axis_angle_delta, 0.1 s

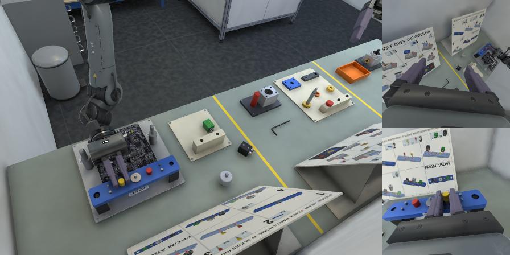R 299 -520 950, 97 -18 -17, -18 -98 0, 20. L 495 107 1239, 32 -68 -66, -84 -53 14, 94. Base. Camera 618 -595 1563, -45 43 -79, 62 78 7

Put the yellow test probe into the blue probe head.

right position: -0.1 0.0 -0.1; rotation: 0.16 0.97 -0.19 0.3; gripper: 3.0
left position: 0.0 0.0 0.0
base: 0.0 0.0 0.0
